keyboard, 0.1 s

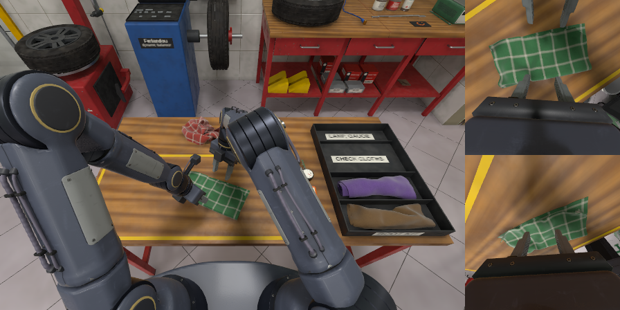R -41 685 448, -18 94 -29, 77 -4 -63, 51. L -118 683 352, 25 94 24, 78 -5 -63, 51. Base. Head 0 52. Camera 756, 0 79 61, 100 0 0

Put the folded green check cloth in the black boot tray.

R> a4 f4 s1 i1 q3 x2 L> d3 f5 s2 q4 x2
